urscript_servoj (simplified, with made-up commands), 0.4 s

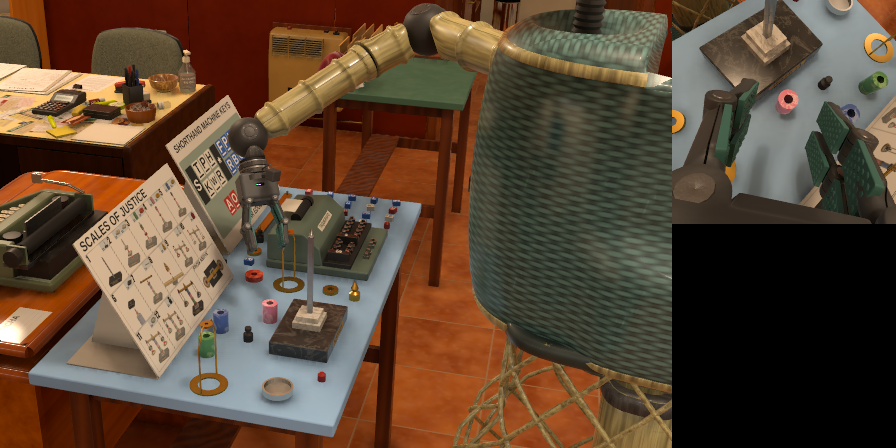R joints 92 43 64 98 -50 -64 -97, 657 -110 155, -42 44 -79, 72 69 0, 56. Torso joints 790. Base. Camera -141 1404 997, 35 -83 -42, -92 -40 3
servoj([1.6067, 0.7445, 1.1236, 1.7076, -0.8776, -1.1223, -1.6930])
rq_move(128)
set_torso([0.790])
set_base([0.000, 0.000, 0.0000])

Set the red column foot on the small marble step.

servoj([1.5489, 0.6403, 1.1400, 1.4424, -0.8857, -1.3709, -2.0471])
set_torso([0.797])
